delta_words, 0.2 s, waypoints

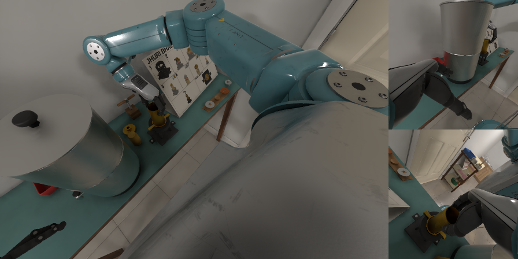R -151 395 344, -1 100 0, 88 0 -48, 42, tips 14 18 124, 21 76 125, 4 75 125. L -307 417 -74, 58 75 33, 50 0 -87, 96, tips 15 12 123, 21 -106 124, 4 -106 125. Base. Camera 569, 0 85 53, 100 0 0

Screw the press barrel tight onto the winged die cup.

R right 1 down 1 cw 24 close 14t505538487i499473492m501486496 L right 0 B500500500
